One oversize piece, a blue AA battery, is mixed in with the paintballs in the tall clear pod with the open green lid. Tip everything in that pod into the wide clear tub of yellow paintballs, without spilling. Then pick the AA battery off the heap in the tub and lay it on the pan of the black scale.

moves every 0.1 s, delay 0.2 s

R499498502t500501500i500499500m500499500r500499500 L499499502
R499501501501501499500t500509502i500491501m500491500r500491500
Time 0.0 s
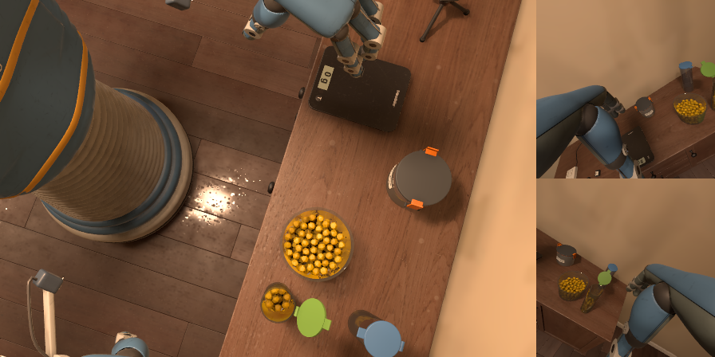C581 R465691212500600499595500470154t526483696i537667699m507668700r478668694e353553242 L512688337501600500405501531154t526517696i537333698m507332700r478331694e400553380

R499505499504502497500t500512502i500487501m500488500r500488500
R499511498507502495500t500515501i500487500m500488500r500488500
R499515497509503493500t500511500i500489500m500488500r500488500
R498519496510503493500t500508499i500495500m500495500r500495500 L499498500
R497521496511504492500i500497500m500495500r500495500
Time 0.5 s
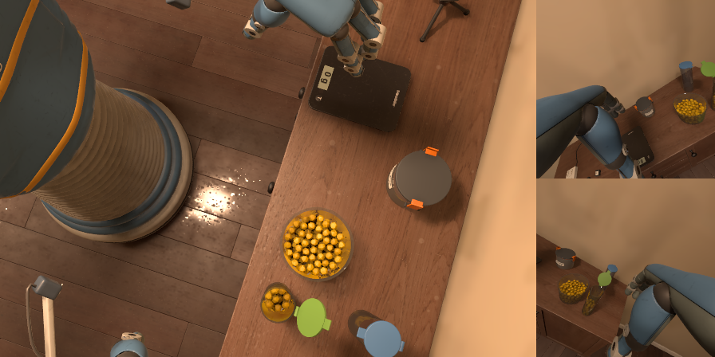C581 R465694212503600505595498468128t527499699i537651700m507654700r478654694e352554237 L512688337501600500405500531154t526517696i537333698m507332700r478331694e400553380

R498523496511504492500t500502500i500497500m500499500r500497500
R500525496512505491500t500507501i500494501m500496500
R501527497513505491500t499500500i500499500m500498500
R501530498514506490500t500498500i500502500m500498500
R501531497514505490500
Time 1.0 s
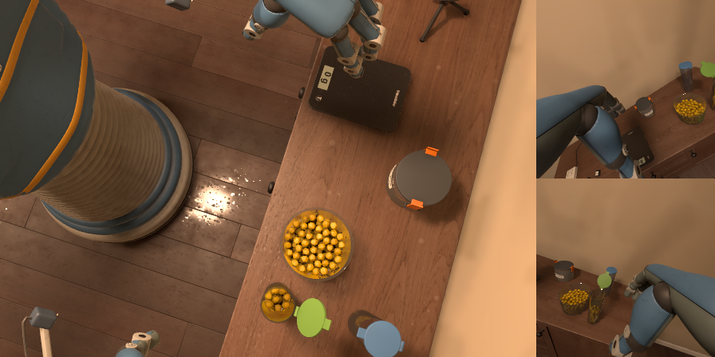C581 R466704211516596521592493461112t527507698i537643700m507647700r478647694e348563214 L512688337501600500405500531154t526517696i537333698m507332700r478331694e401553380

R502532497514505489500i500501500
R502533497515506489500
R502533498516506488500e482578437
R502533498516506488500e482582444
R504533499516506488500e482586450
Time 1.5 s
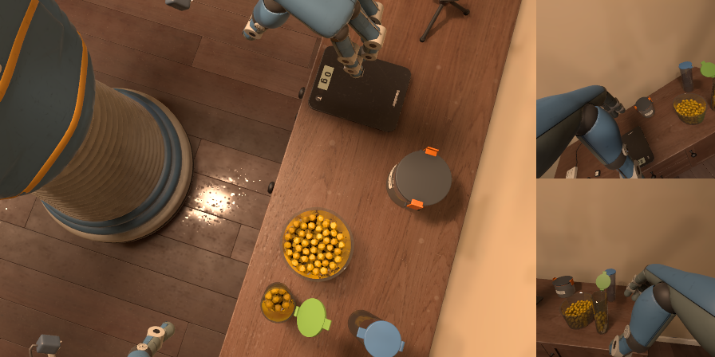C581 R468719210533586540587489452116t527504698i537646700m507646700r478647694e342587183 L512688336501600500405500531154t526517696i537333698m507332700r478331694e401553381

R505532499515506489500e484584459
R505530499514506490500e487578468
R505526499513506490500e489570476
R504523500512506491500e494562483
R504522499512506491500e500553488 L499499502
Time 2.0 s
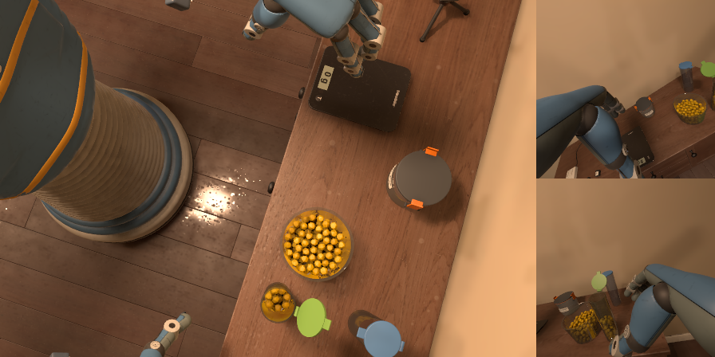C581 R472733210549568555581488443116t527504698i537646700m507646700r478647694e334622163 L512688337501600500405501531154t526517696i537333698m507332700r478331694e401553381

R503521499511505491500e506543492
R505521500512505491500e520535496
R506522503512505491500e532529499
R508523506513505491500e545524502
R509523507514506491500e549525504
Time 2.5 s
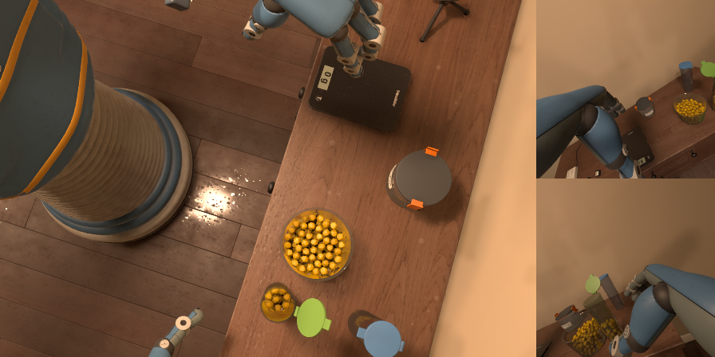C581 R475742209561550561575488434116t527504698i537646700m507646700r478647694e333644158 L512688337501600501405501531154t526517696i537333698m507332700r478331694e401553380

R510522509514505491500
R510521509514505491500
R510519509513505491500
R510516509512505492500
R510513510511505493500
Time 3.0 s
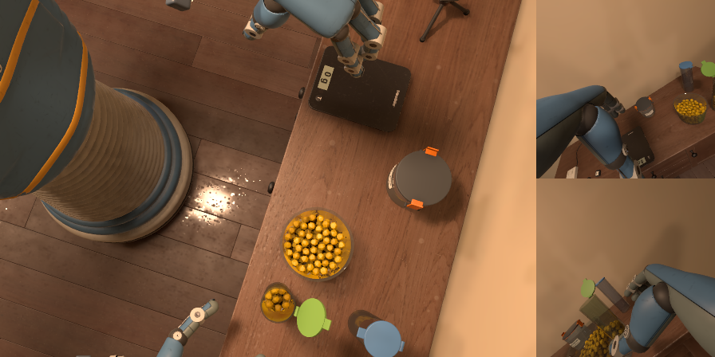C581 R480751211572526565568493427116t527504698i537646700m507646700r478647694e351657159 L512688337501600501405501531154t526517696i537333698m507332700r478331694e400554380

R510511509510504493500
R510509509509504494500
R509507509508504494500
R509504509506503496500
R508503508504502498500
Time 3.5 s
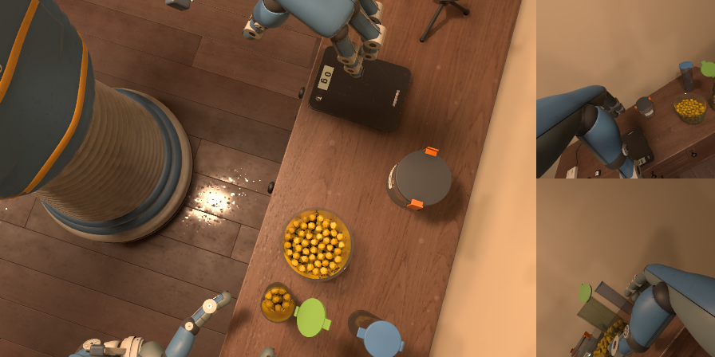C581 R485756214578506563563498422116t527504698i537646700m507646700r478647694e364671164 L512688337501600501405501531154t526517696i537333698m507332700r478331694e400553380

R508500508
R507499507
R505498505
R502497503
hold
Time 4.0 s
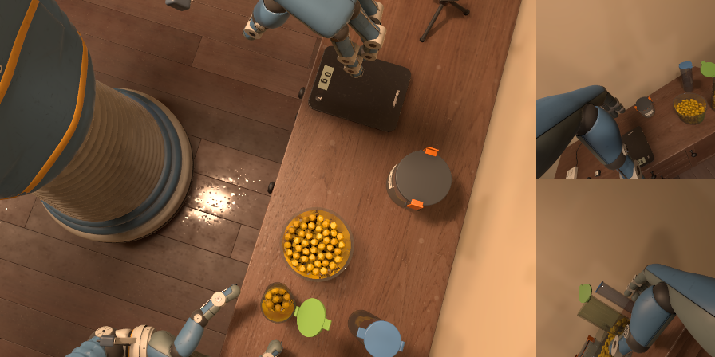C581 R488758217579500561561500421116t527504698i537646700m507646700r478647694e370676167 L512688337501600501405500531154t526517696i537333698m507332700r478331694e400553380

hold
hold
hold
hold
R499497502
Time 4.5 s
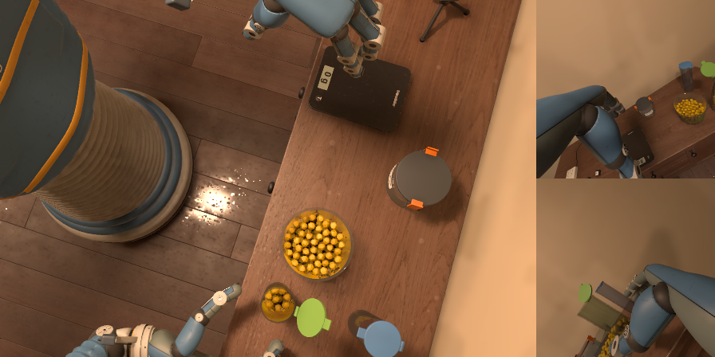C581 R489757218579501561561500421116t527504698i537646700m507646700r478647694e371676167 L512688337501600501405500531154t526517696i537333698m507332700r478331694e400553380

hold
hold
hold
hold
R501498503t500503500i500497500m500496500r500496500
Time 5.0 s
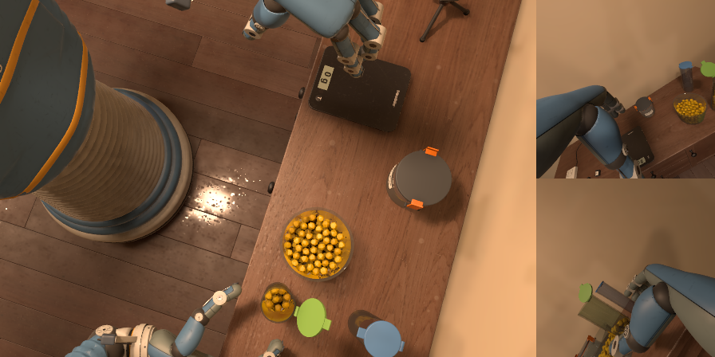C581 R489757218579501561561500421116t527504698i537646700m507646700r478647694e370676167 L512688337501600500405500531154t526517696i537333698m507332700r478331694e400553380

R503498505t500511500i500489500m500488500r500488500
R507498508t500511500i500489500m500488500r500488500
R511498511t500510500i500491500m500495500r500495500
R515498513t500503500m500497500r500496500
R517498515t500502500
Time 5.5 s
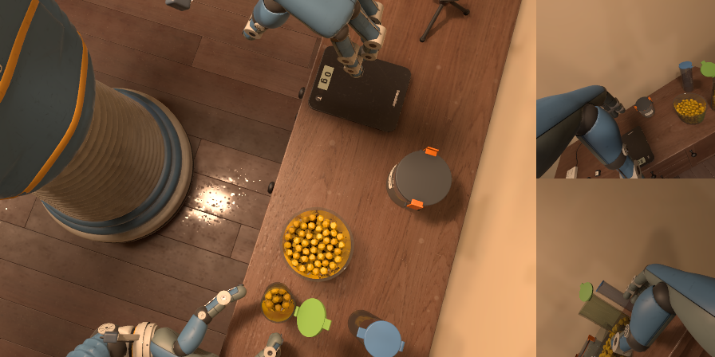C581 R490757219579501561561500421095t527514698i537635700m507634700r478635694e372676167 L512688337501600501405500531154t526517696i537333698m507332700r478331694e400553380

R517499514t500503500i500498500m500497500
R517498515501500500500t500501500i500499500m500499500
R516498514t500504500i500497500m500498500
R514498513t500499500i500501500m499500500
R510499510i500501500m499500500
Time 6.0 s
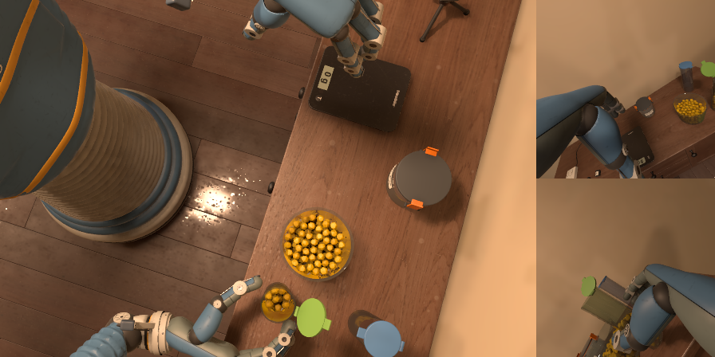C581 R498757225579500561561500421088t527518698i537631700m507632700r478633694e378678171 L512688337501600501405500531154t526517696i537333698m507332700r478331694e400553380

R507499507m500501500
hold
hold
hold
hold
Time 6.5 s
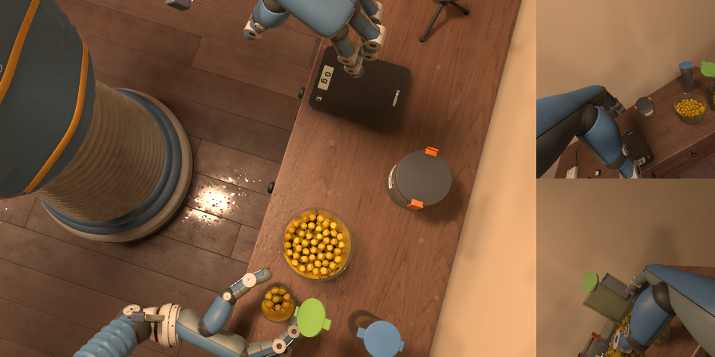C581 R502757228579500561561500421088t527518698i537631700m507632700r478633694e383679174 L512688337501600501405500531154t526517696i537333698m507332700r478331694e400553380

Rt500505500i500495500m500495500r500495500
hold
Rt500505500i500495500m500495500r500495500
Rt500504500i500495500m500495500r500495500
Rt499504500i500495500m500495500r500495500
Rt499504500i500495500m500495500r500495500
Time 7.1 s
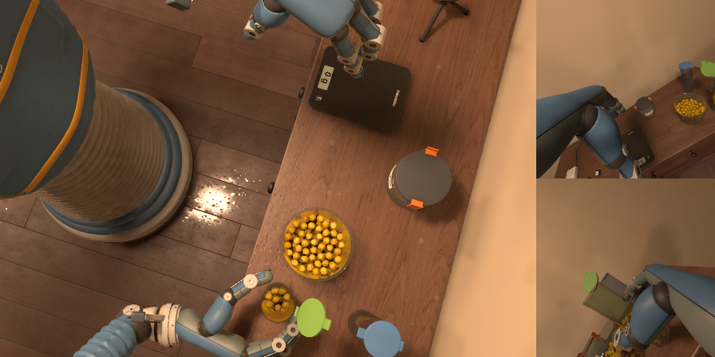C581 R502757228579500561561500421078t527523698i537626700m507627700r478627694e383679173 L512688337501600501405500531154t526517696i537333698m507332700r478331694e400553380

Rt500504500i500494500m500495500r500495500
Rt500504500i500494500m500495500r500495500
Rt500504500i500494500m500495500r500495500
Rt500504500i500494500m500495500r500495500
Rt500505500i500494500m500495500r500495500
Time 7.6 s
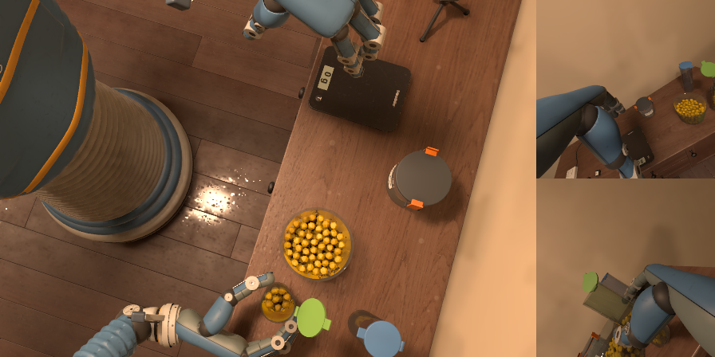C581 R502757228579500561561500421063t526529698i537617700m507618700r478619694e383679173 L512688337501600501405500531154t526517696i537333698m507332700r478331694e400553380

Rt500500499i500499500m500495500r500495500
Rm500499500r500501500
Rt500511498i500494498m500499499r500499500
Rt501521497i500488497m500497498r500498499
Rt502527496i500485497m500494498r500496499
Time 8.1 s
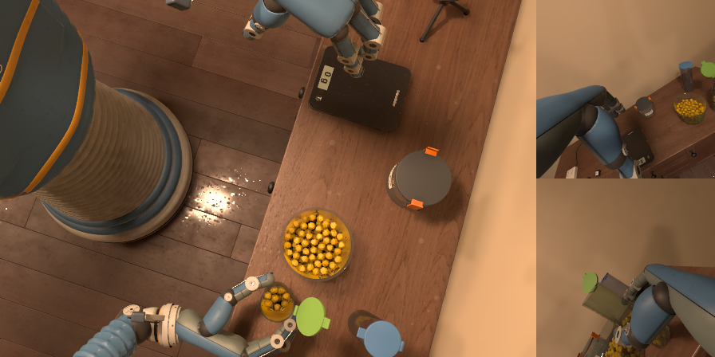C581 R502757228579500561561500421058t527529698i537613700m507613700r478615694e383679173 L512688337501600501405500531154t526517696i537333698m507332700r478331694e400553380

Rt502525496
hold
hold
hold
hold
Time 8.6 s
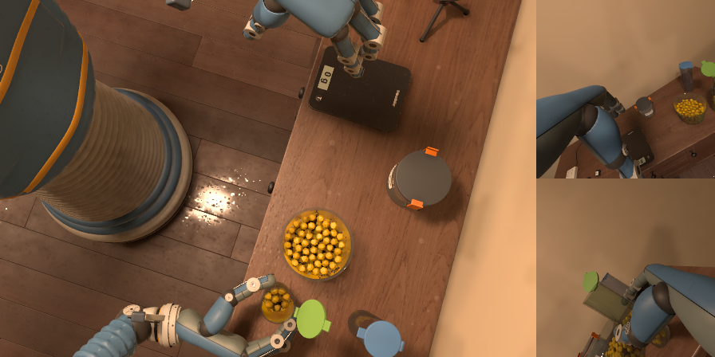C581 R502757228579500561561500421054t527533698i537612700m507613699r478614694e383679173 L512688337501600501405500531154t526517696i537333698m507332700r478331694e400553380

hold
hold
hold
hold
hold
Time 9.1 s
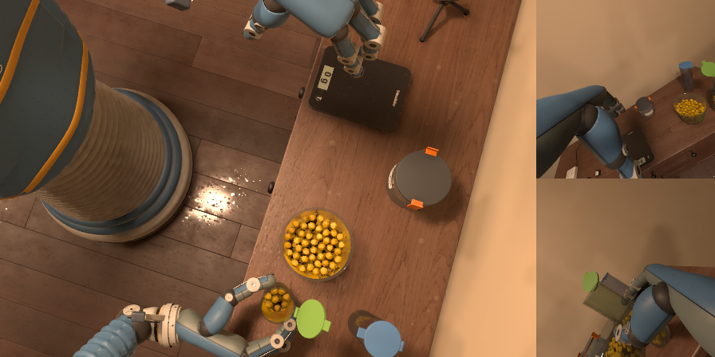C581 R502757228579500561561500421054t527533698i537612700m507613699r478614694e383679174 L512688337501600501405500531154t526517696i537333698m507332700r478331694e400553380

hold
hold
hold
Rt500524496
hold
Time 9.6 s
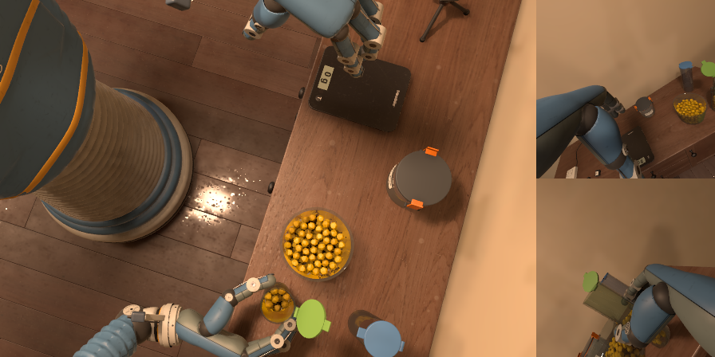C581 R502757228579500561561500421054t527533698i537612700m507613699r478614694e383679174 L512688337501600501405500531154t526517696i537333698m507332700r478331694e400553380

hold
hold
hold
hold
hold
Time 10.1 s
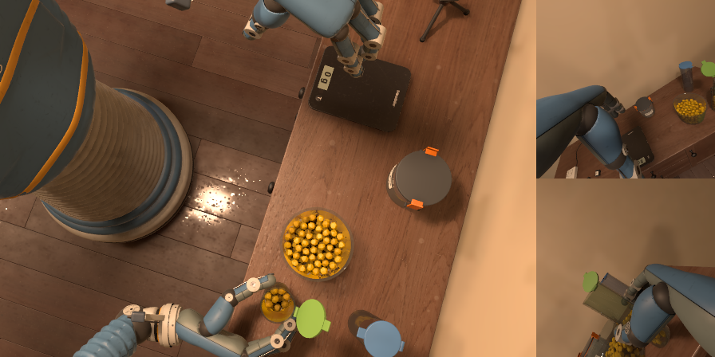C581 R502757228579500561561500421054t527533698i537612700m507613699r478614694e383679173 L512688337501600500405500531154t526517696i537333698m507332700r478331694e400553380

hold
hold
hold
hold
hold
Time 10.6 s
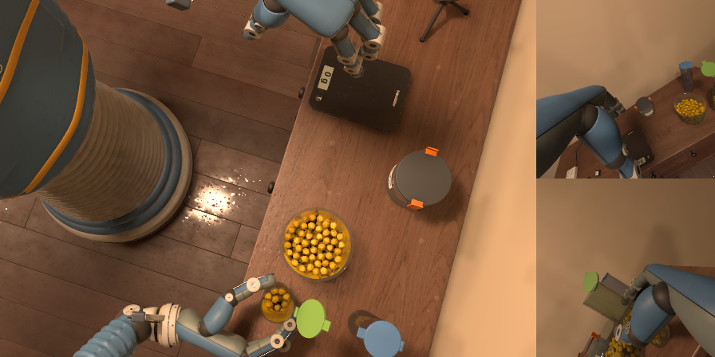C581 R502757228579500561561500421054t527533698i537612700m507613699r478614694e383679173 L512688337501600501405500531154t526517696i537333698m507332700r478331694e400553380

hold
hold
hold
hold
hold
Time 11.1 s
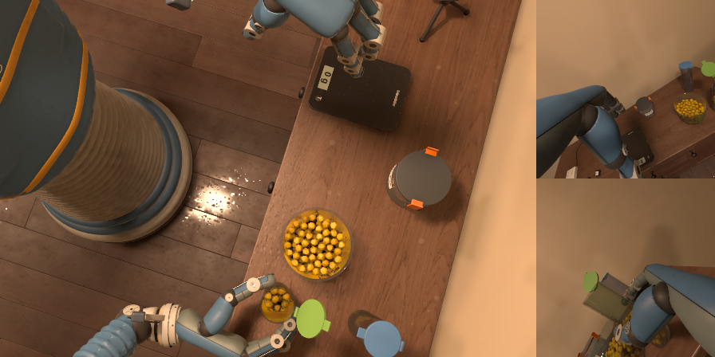C581 R502757228579500561561500421054t527533698i537612700m507613699r478614694e383679173 L512688337501600501405500531154t526517696i537333698m507332700r478331694e400553380

hold
hold
hold
hold
hold
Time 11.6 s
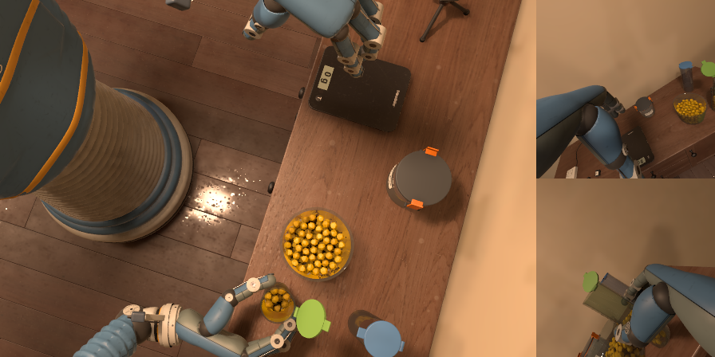C581 R502757228579500561561500421054t527532698i537612700m507613699r478614694e383679173 L512688337501600501405500531154t526517696i537333698m507332700r478331694e400553380

hold
hold
hold
hold
hold
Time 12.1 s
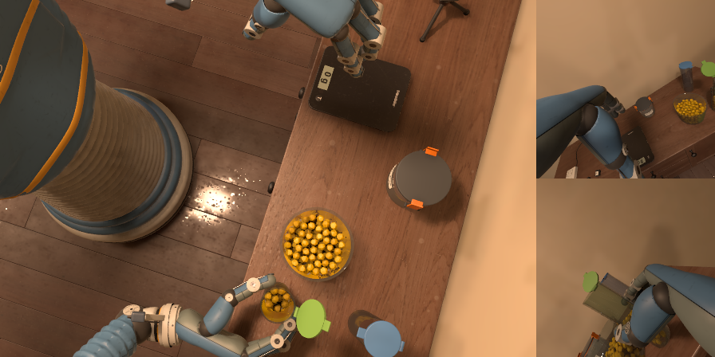C581 R502757228579500561561500421054t527532698i537612700m507613699r478614694e383679173 L512688337501600501405500531154t526517696i537333698m507332700r478331694e400553380

hold
hold
hold
hold
hold
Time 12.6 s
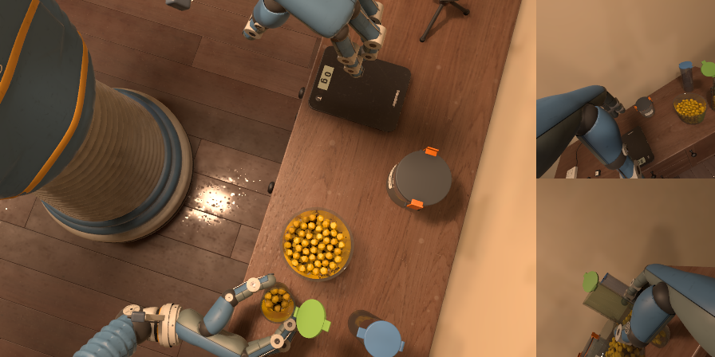C581 R502757228579500561561500421054t527532698i537612700m507613699r478614694e383679173 L512688337501600501405500531154t526517696i537333698m507332700r478331694e400553380

hold
hold
hold
hold
hold
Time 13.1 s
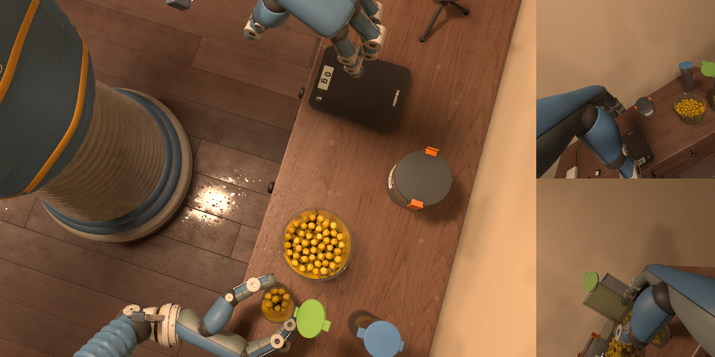C581 R502757228579500561561500421054t527532698i537612700m507613699r478614694e383679173 L512688337501600501405500531154t526517696i537333698m507332700r478331694e400553380

R499497501
hold
R500495501
R500492501
R500490501499500500500
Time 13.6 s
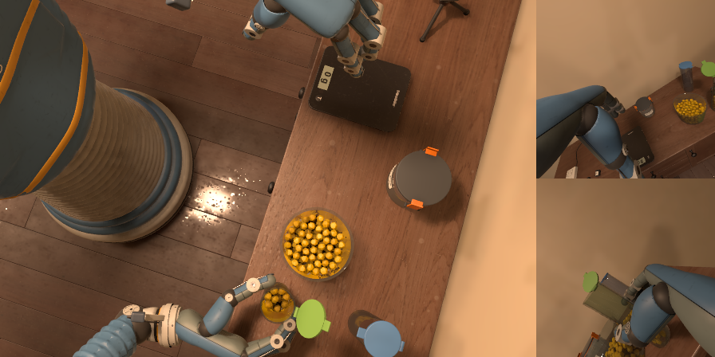C581 R502757228579500561561500421054t527532698i537612700m507613699r478614694e383679173 L512688337501600501405500531154t526517696i537333698m507332700r478331694e400553380

R500489501498501500500
R500489501497501499500
R500489501497502499500
R500489500495502498500
R500489500494503498500e501501501
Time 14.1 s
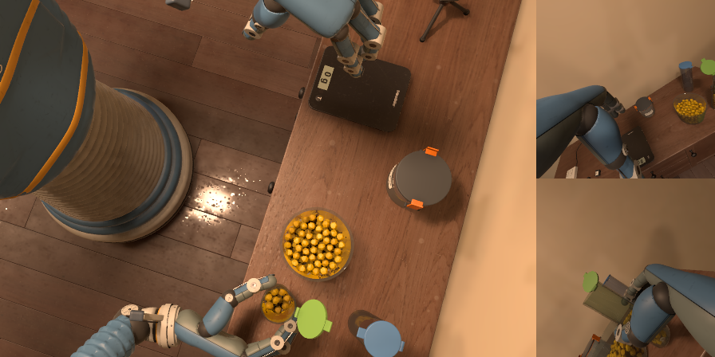C581 R502754228580501560560498420054t527532698i537612700m507613699r478614694e382677173 L512688337501600500405500531154t526517696i537333698m507332700r478331694e400553380

R501490500493504498500
R502492500492505498500
R502493500491505497500
R502493500490505497500
R502495500490506497500
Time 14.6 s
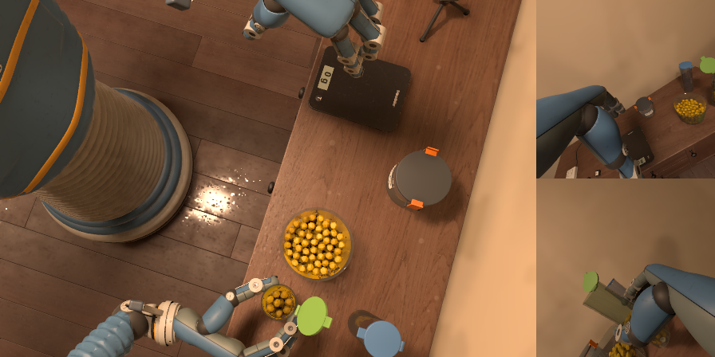C581 R503751227584506555555488417054t527532698i537612700m507613699r478614694e382676172 L512688337501600501405500531154t526517696i537333698m507332700r478331694e400553380

R502495500489506497500
R502496499488507498500
R502496499487507498500
R503496500487507498500
R503497500487507498500
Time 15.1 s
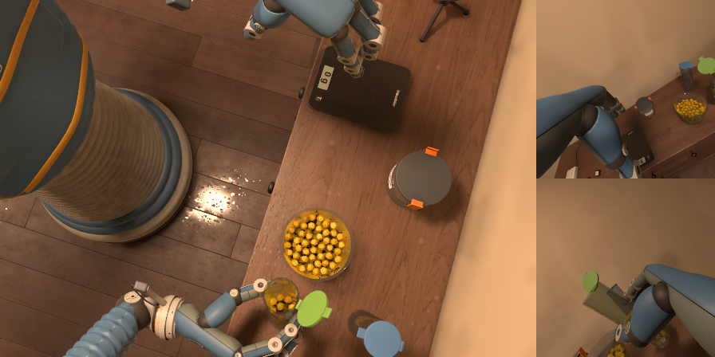C581 R505749226589511545546472416054t527532698i537612700m507613699r478614694e385677174 L512688337501600501405500531154t526517696i537333698m507332700r478331694e400553380

R503497499486508499500
R503498500486508500500
R503497500486508500500
R503497500486508500500t500524495
R503498500486508500500
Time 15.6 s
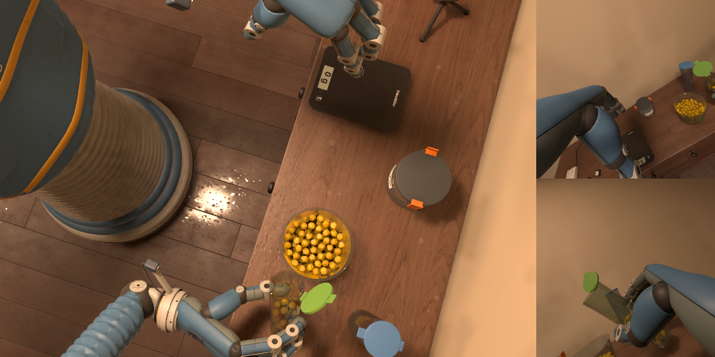C581 R506749225594518530535453419054t527532698i537612700m507613699r478614694e390678178 L512688337501600501405500531154t526517696i537333698m507332700r478331694e400553380

R503499500486507500500
R503500500487507501500
R503500500487507501500
R503500500487507502500
R503500500488507502500
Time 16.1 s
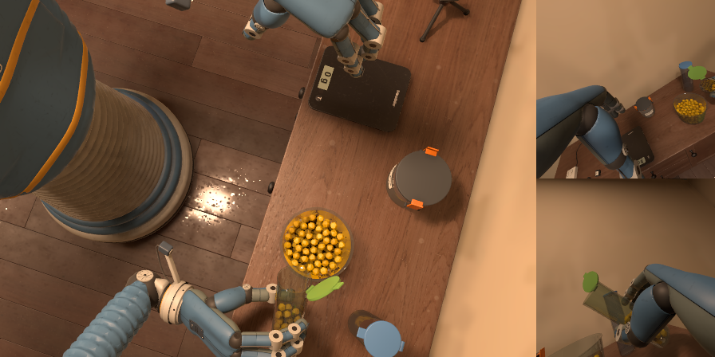C581 R508750223596524514527436428054t526532698i537612700m507613699r478614694e395679182 L512688337501600501405500531154t526517696i537333698m507332700r478331694e400553380

R503500500489507502500e509507509
R502500499489506502500
R502500500490506502500
R502499500491505502500
R502499501492504502500
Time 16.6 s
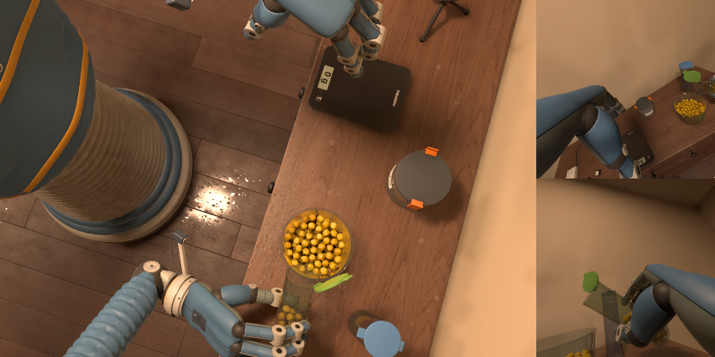C581 R510752222596528499522425438054t526532698i537612700m507613699r478614694e399681186 L512688337501600501405500531154t526517696i537333698m507332700r478331694e400553380

R502500500493504502500
R502499501494503502500
R502499501495503502500
R500498500496502501500
R500498500
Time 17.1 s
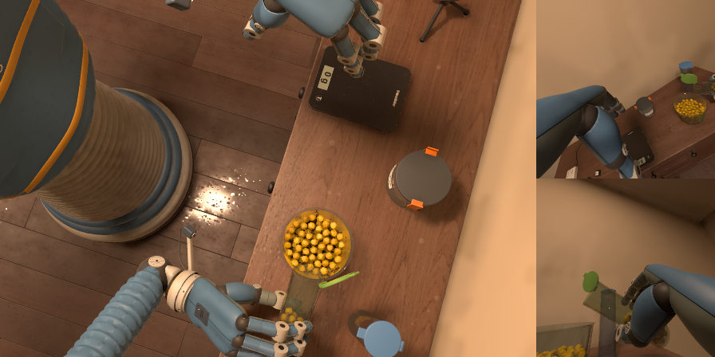C581 R511752221595530490520419445054t526532698i537612700m507612699r478614694e402681189 L512688337501600501405500531154t526517696i537333698m507332700r478331694e400553380

hold
R500498502499500500500
R499498502
hold
hold
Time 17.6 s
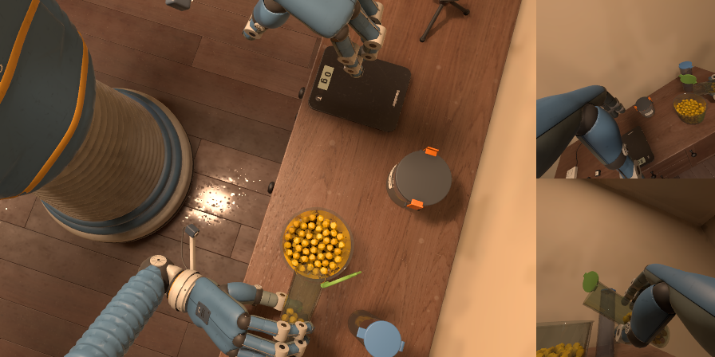C581 R511753221594531488520417448054t526532698i537612700m507613699r478614694e403681189 L512688337501600501405500531154t526517696i537333698m507332700r478331694e400553380

hold
hold
hold
hold
hold
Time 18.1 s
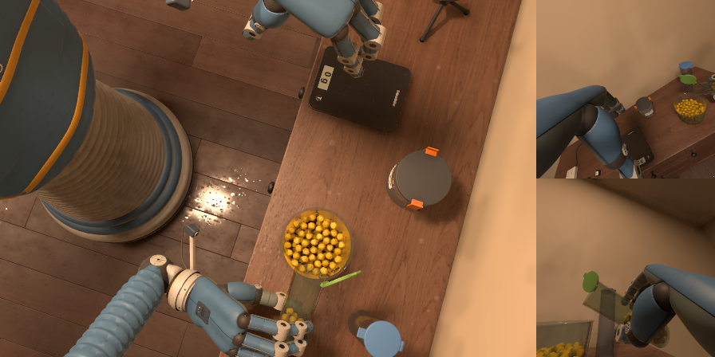C581 R511753221594531487520417448054t526532698i537612700m507612699r478614694e403681189 L512688337501600501405500531154t526517696i537333698m507332700r478331694e400553380

hold
hold
hold
hold
hold
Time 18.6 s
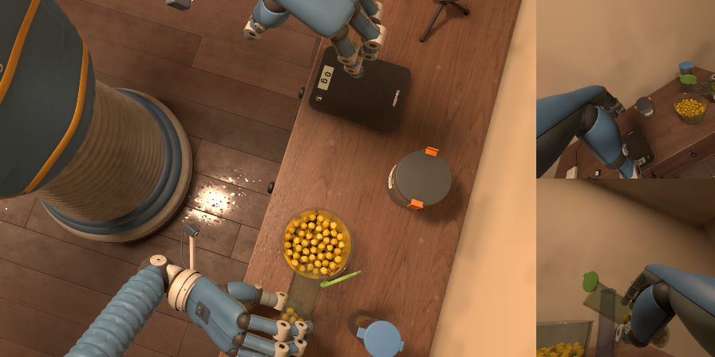C581 R511753221594531487520417448054t526532698i537612700m507612699r478614694e403681189 L512688337501600501405500531154t526517696i537333698m507332700r478331694e400553380

hold
hold
hold
hold
hold
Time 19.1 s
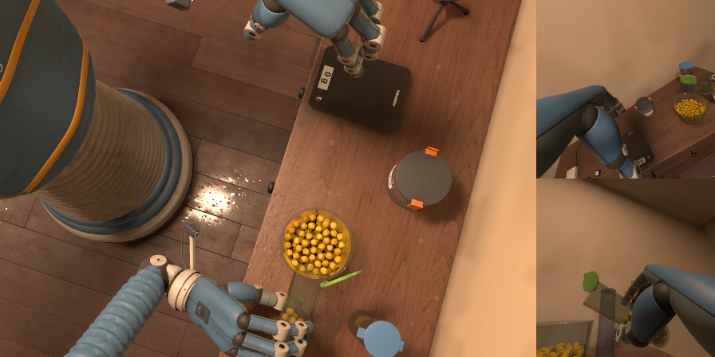C581 R511753221594531487520417448054t526532698i537612700m507612699r478614694e403681189 L512688337501600501405500531154t526517696i537333698m507332700r478331694e400553380

hold
hold
hold
hold
hold
